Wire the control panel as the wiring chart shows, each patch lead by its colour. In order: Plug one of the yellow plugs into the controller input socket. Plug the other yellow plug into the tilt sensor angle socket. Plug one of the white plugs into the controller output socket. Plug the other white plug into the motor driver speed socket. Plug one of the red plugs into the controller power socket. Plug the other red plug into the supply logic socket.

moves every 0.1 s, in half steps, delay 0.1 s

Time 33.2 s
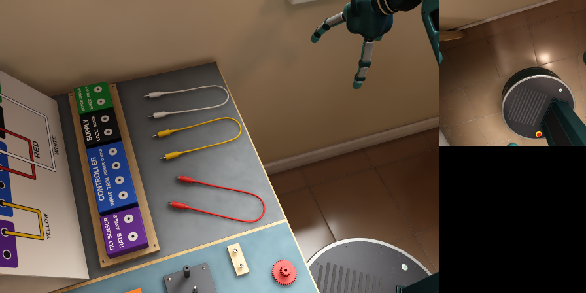C558 R583659410504599512589502455148t500416653i573542653m427542653e614616333

hold
R495498487504490500500t500506500i495497500m505497500
R489498465511474499500t500512500i490494500m510494500
R479496439520454496500t500511500i490494500m510494500
R472492417527436495500t500509500i491495500m509495500
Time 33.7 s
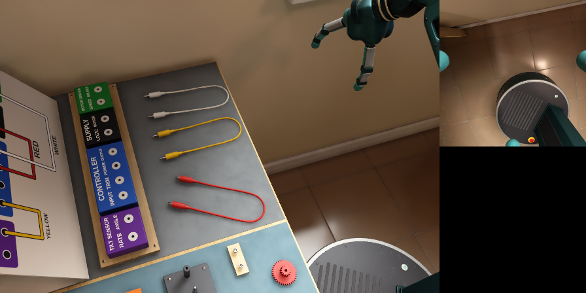C558 R582658405502598518594504467133t500425653i565537653m435537653e615617329

R467490402529428496500t500506500i491495500m509495500
R465490399529426496500t500505500i491495500m509495500
R466490398529426496500t500505500i491495500m509495500
R466492398527426495500t500507500i491495500m509495500
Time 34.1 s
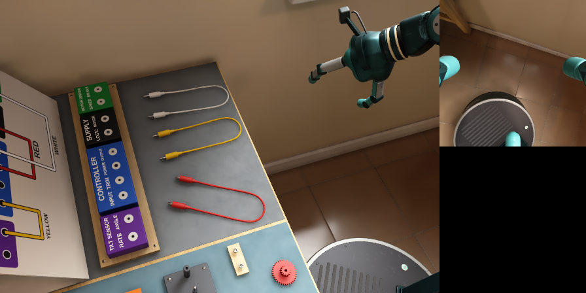C558 R575656386491592538598502519111t500433653i554531653m446531653e619622310

R466492396522428495500t500508500i490494500m510494500
R464494393520428494500t500508500i490494500m510494500
R461496392518428495500t500508500i490494500m510494500
R462498393515428494500t500508500i490494500m510494500
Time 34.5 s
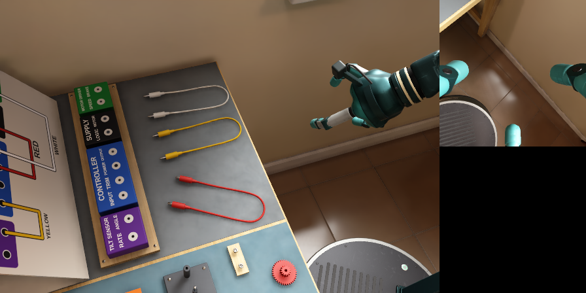C558 R567654363472585544575491566087t500443653i543525653m457525653e626623295

R463500395512428493500t500508500i489494500m511494500
R463502395512428493500t500510500i489494500m511494500
R460504394511428494500t500512500i489494500m511493500
R461506396511428494500t500512500i489493500m511493500
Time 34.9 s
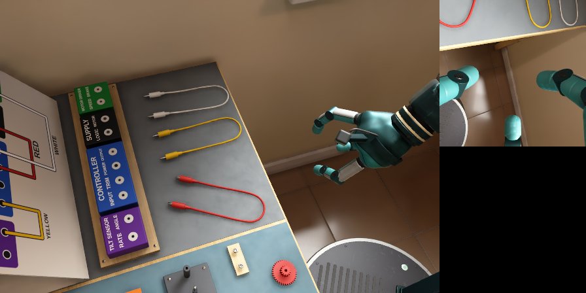C558 R559654340455583534532480593060t500454653i530517653m470517653e631622290

R463510395511428494500t500513499i488493499m512493499
R464514397510430497500t500513499i494497499m506497499
R462516398508430498500t500513500i495497500m505497500
R461516396509430500500t500512500i497498500m503498500
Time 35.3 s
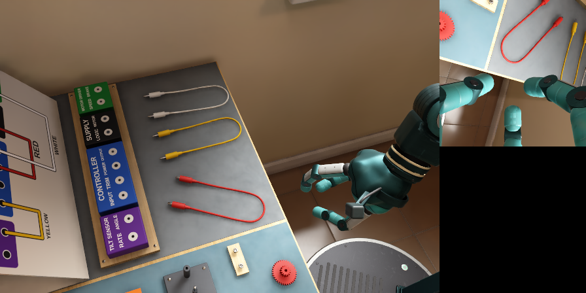C558 R551656318444582515482471594032t500471652i519511652m481511652e634622292

R459518397510430502500t500502499i494497498m506497498
R459520397510432502500t500512494i482489490m518490490
R458522395510432502500t500502499i498499499m502499499
R458522395510434502500t500509497i492496496m508495496
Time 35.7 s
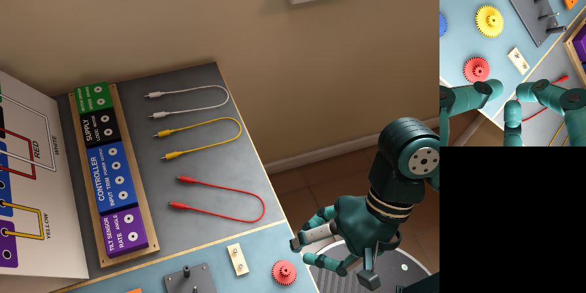C558 R543659295442581492440464571006t500483649i508504648m492504648e630623298

R457522396509438504500t500513495i487493492m513492492
R460522399509440504500t500498503i507504504m493504504
R466518414508450503500
R474512434505462502500
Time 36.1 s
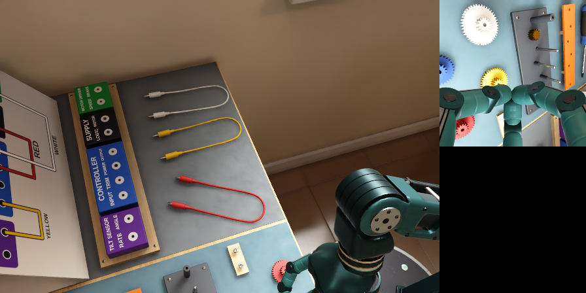C558 R535664273447581473417458535006t500487650i509505650m491505650e617623299

R486506460503478501500
R496502484
R499498498500498500500
hold
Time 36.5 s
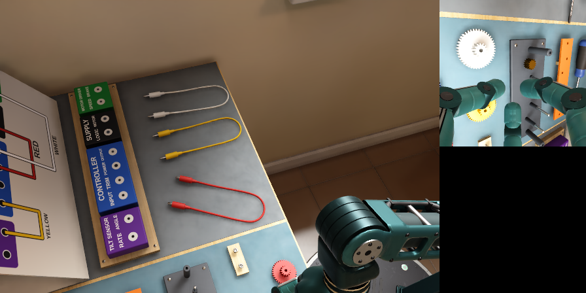C558 R532665265451581468413456523019t500482653i515509653m485509653e610622297

hold
B500500496
B500500485
B500500470
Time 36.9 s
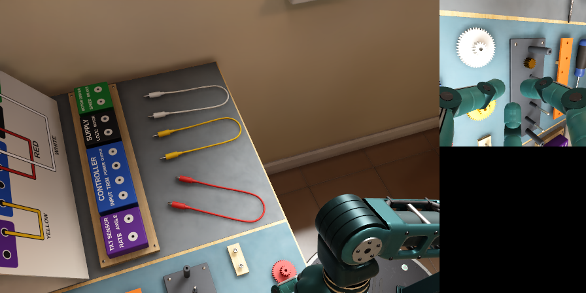C558 R532665266451581468413456523019t500482653i515509653m485509653e610622297

R501500502 B500500456
B500500444
B500500435
R501500502 B500500428
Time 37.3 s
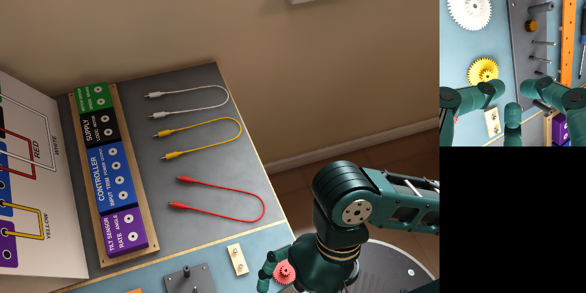C558 R530665281447581475417456535019t500482653i515509653m485509653e610622301

B500500425
B500500425
B500500428
B500500435
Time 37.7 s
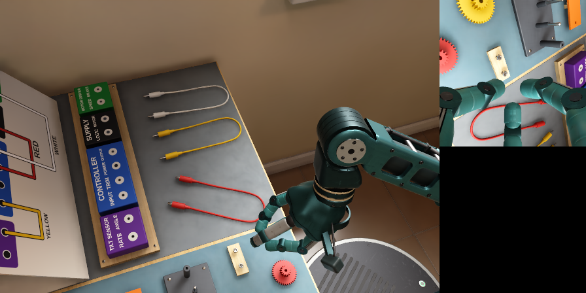C558 R530665307443581487427457552019t500482653i515509653m485509653e613622308

B500500444
B500500456
B500500469
R499500498 B500500484
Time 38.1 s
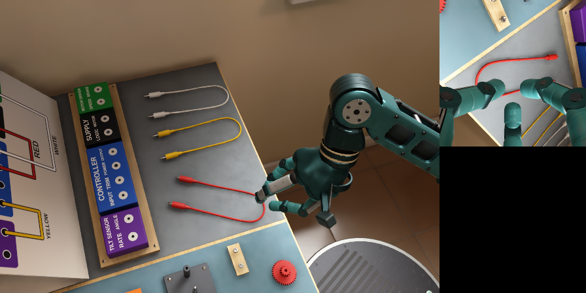C558 R533665324442581496436457563019t500482653i515509653m485509653e616622313

R498500496 B504500495
B513500500
B526500501
B538500500
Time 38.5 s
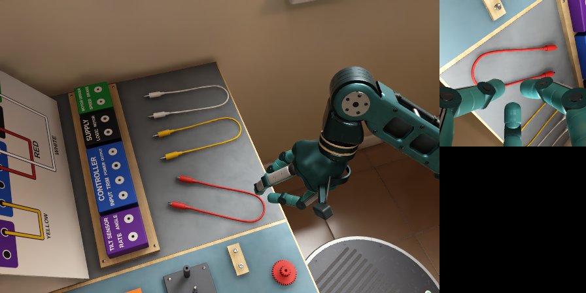C558 R532665327441581498437456564019t500482653i515509653m485509653e615622315

B549500499
R495504507 B557500499
B563500499
B564500499
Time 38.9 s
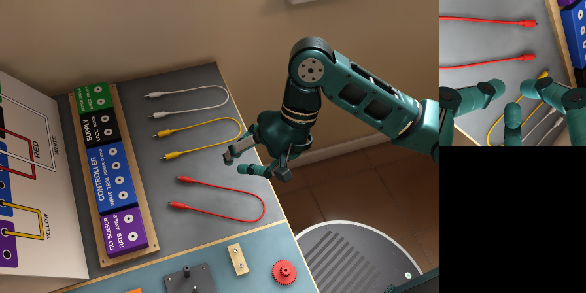C558 R516665344442581498437456564019t500482653i515509653m485509653e602622329

B564500498
B561500498
B555500498
B546500499
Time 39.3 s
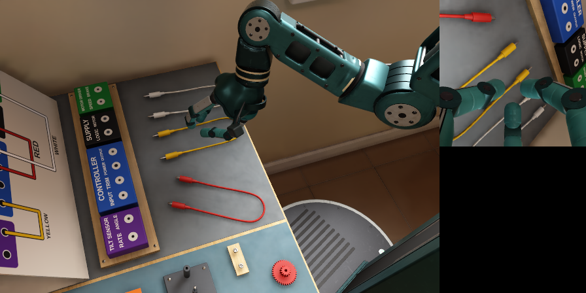C558 R498665364442581498437457564019t500482653i515509653m485509653e583622349

B534500499
B522500500
B510500500
hold
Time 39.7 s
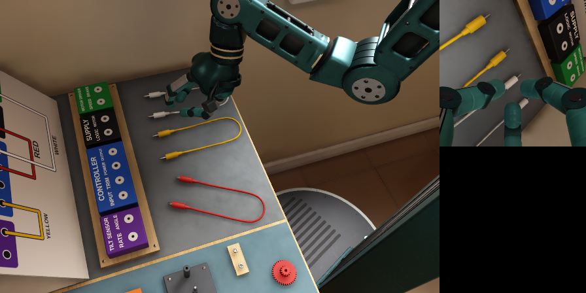C558 R489666374442581498437457565019t500482653i515509653m485509653e573622361

hold
hold
hold
hold
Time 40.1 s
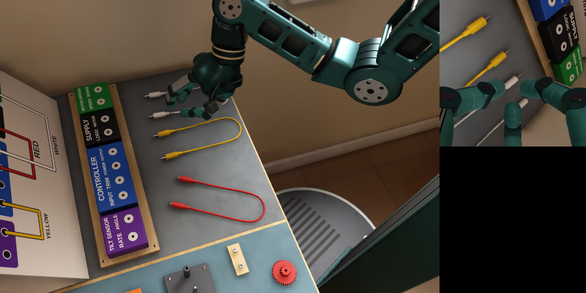C558 R490665373442581498437456565019t500482653i515509653m485509653e572622361

R489510497497500495500
R479520491495500491500
R467532488495500482500
R462544488493498474500
